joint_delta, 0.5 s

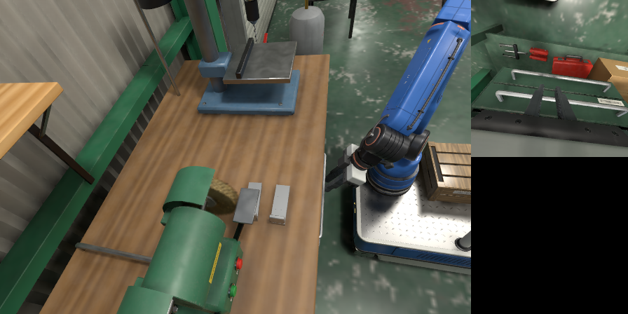R joints -62 -11 133 -36 49 84, 580 259 34, 51 0 -86, 0 100 0, 29. Camera 614 802 895, 30 -57 -77, -95 -23 -20

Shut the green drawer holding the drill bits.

R508503497500496495501
